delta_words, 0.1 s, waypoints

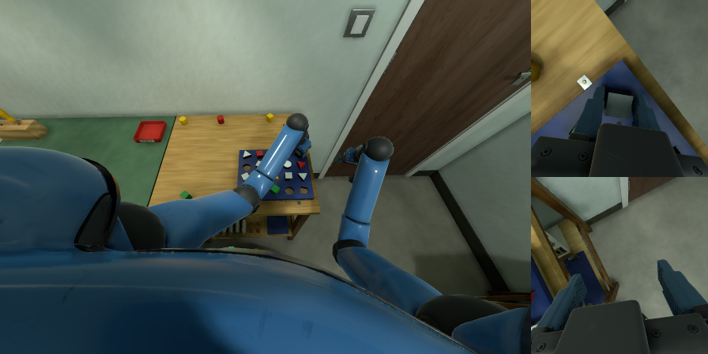R 349 606 416, 11 90 42, 97 0 -26, 94. L 160 661 512, 22 96 19, 67 0 -75, 38. Base. Camera 1486, 0 87 50, 100 0 0

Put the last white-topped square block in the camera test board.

R right 0 L up 3 cw 1 tipright 1 close 1 B500500500
